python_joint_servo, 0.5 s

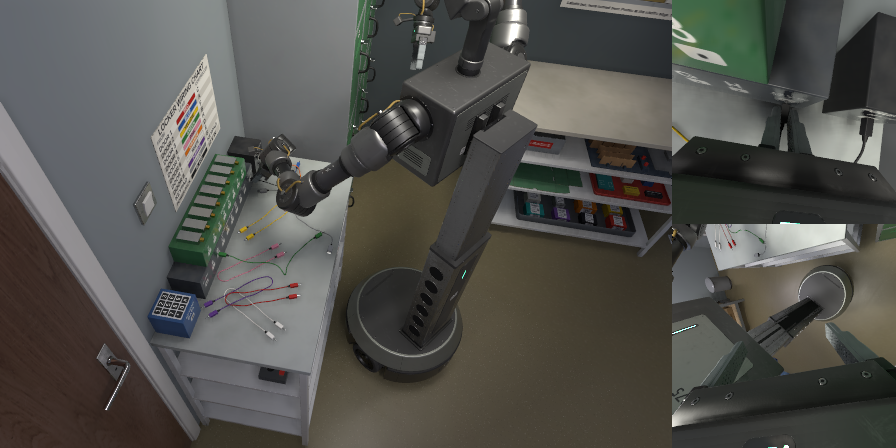R joints -38 141 51 134 -26 43 156, 316 -141 480, -34 44 -83, 59 -59 -55, 110. L joints 29 32 -37 83 -41 -73 109, 595 364 60, 43 32 -84, 60 -80 0, 11. Torso joints 929. Base. Camera -506 1051 1348, 44 -46 -77, -68 -73 5
right.servo_j([-0.670, 2.468, 0.898, 2.341, -0.451, 0.750, 2.716])
right.gripper.move(0.110)
left.servo_j([0.506, 0.551, -0.642, 1.448, -0.721, -1.270, 1.901])
left.gripper.move(0.011)
torso.move(0.929)
base.move(0.000, 0.000, 0.000)

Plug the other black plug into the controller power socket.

right.servo_j([-0.671, 2.469, 0.898, 2.340, -0.450, 0.750, 2.716])
left.servo_j([0.512, 0.561, -0.658, 1.447, -0.697, -1.261, 1.895])
left.gripper.move(0.000)
